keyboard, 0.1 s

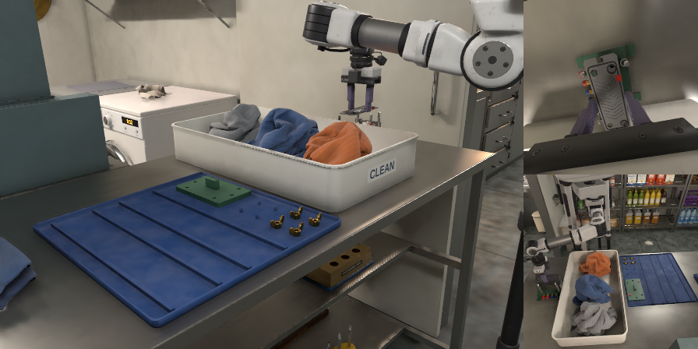R 292 269 1370, 0 100 0, 72 0 -69, 49. Base. Camera 403, -1 33 94, 100 3 0

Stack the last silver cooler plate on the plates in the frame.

> f8 x11
